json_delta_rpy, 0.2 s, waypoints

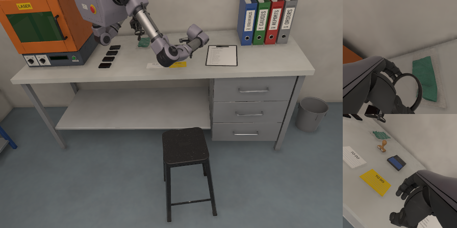R 378 -291 1011, 0 0 -100, 66 75 0, 38, tips 15 20 124, 23 73 126, 5 74 126, -11 40 66, -27 38 60. L 412 277 1026, 0 2 -100, -32 -95 -2, 76, tips 15 2 125, 24 -90 126, 5 -88 126, -12 -43 56, -28 -40 50. Base. Camera -694 -1232 1773, 49 55 -67, 69 -72 -9

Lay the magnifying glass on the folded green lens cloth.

{"right": {"position": {"x": -0.1, "y": -1.0, "z": 0.7}, "rotation": {"roll": 0.0, "pitch": 0.0, "yaw": 0.2}, "index": {"index_x": -0.1, "index_y": 0.5, "index_z": -0.3}, "middle": {"middle_x": 0.0, "middle_y": -0.4, "middle_z": 0.5}, "ring": {"ring_x": 0.0, "ring_y": 0.7, "ring_z": 0.0}, "little": {"little_x": 0.0, "little_y": 0.7, "little_z": -0.5}}, "left": {"position": {"x": 0.5, "y": 0.0, "z": 0.5}, "rotation": {"roll": 0.1, "pitch": 0.1, "yaw": 0.0}, "grip": 0.64, "thumb": {"thumb_x": 1.6, "thumb_y": -34.6, "thumb_z": -1.8}, "index": {"index_x": -1.0, "index_y": 18.0, "index_z": -1.1}, "middle": {"middle_x": 0.0, "middle_y": 16.8, "middle_z": -2.7}, "ring": {"ring_x": 0.2, "ring_y": 0.9, "ring_z": -0.1}, "little": {"little_x": 0.4, "little_y": 0.9, "little_z": 0.9}}, "base": {"forward": -18.2, "left": 6.0, "turn_left": 4.7}}
